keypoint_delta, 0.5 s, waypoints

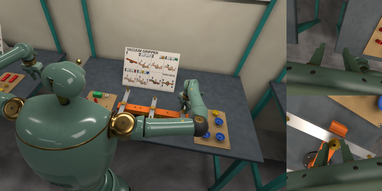R 285 893 732, 0 100 0, 49 0 -87, 29. L -640 777 872, 0 100 0, 98 0 -18, 45. Base. Camera 1019, 2 72 69, 100 -3 0

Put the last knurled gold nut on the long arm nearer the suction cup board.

R500510500506499491495499510 L500500500 B500500500
